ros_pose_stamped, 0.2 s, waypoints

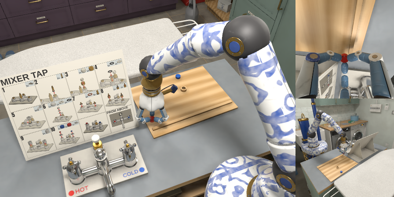R 481 212 50, 0 0 -100, -93 37 0, 17, tips 0 -17 132, 14 7 132, -14 8 132. Base. Camera -121 432 853, 64 -22 -73, -35 -94 -3
pose: {position: {x: 0.4808, y: 0.2117, z: 0.0496}, orientation: {x: -0.561, y: 0.828, z: 0.001, w: 0.001}}
gripper: {position: 0.0166}
thumb: {thumb_x: 0.0000, thumb_y: -0.0170, thumb_z: 0.1320}
index: {index_x: 0.0137, index_y: 0.0074, index_z: 0.1317}
middle: {middle_x: -0.0142, middle_y: 0.0080, middle_z: 0.1319}
base: {forward: 0.0000, left: 0.0000, turn_left: 0.000}

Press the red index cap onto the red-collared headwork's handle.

pose: {position: {x: 0.4695, y: 0.2415, z: 0.0674}, orientation: {x: -0.561, y: 0.828, z: 0.001, w: 0.001}}
gripper: {position: 0.0022}
thumb: {thumb_x: 0.0000, thumb_y: -0.0054, thumb_z: 0.1243}
index: {index_x: -0.0022, index_y: -0.0014, index_z: 0.1192}
middle: {middle_x: 0.0016, middle_y: -0.0009, middle_z: 0.1193}
